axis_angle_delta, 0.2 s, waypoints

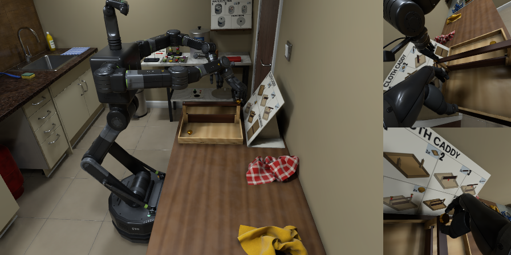R 635 58 163, 0 0 -100, 89 -45 0, 20, tips 13 23 125, 16 71 126, 7 45 69, -10 41 62, -22 40 56. L 499 216 189, 0 0 -100, -54 84 0, 69, tips 15 -5 125, 24 -89 125, 6 -89 125, -10 -41 66, -22 -39 60. Base. Camera 540 -1289 833, -11 84 -54, 99 11 -4

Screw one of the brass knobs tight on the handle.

right position: 0.0 0.0 0.0; rotation: 0.86 0.34 0.38 0.1; gripper: 1.3; thumb: -1.6 0.6 0.0; index: 1.5 -0.6 0.0; middle: 0.0 0.0 -0.1; ring: 0.0 0.0 0.0; little: 0.0 0.0 0.0
left position: 0.0 0.0 0.0; thumb: 0.0 0.0 0.0; index: 0.0 0.0 0.0; middle: 0.0 0.0 0.0; ring: 0.0 0.0 -0.1; little: 0.0 0.0 -0.1
base: 0.0 0.0 0.0
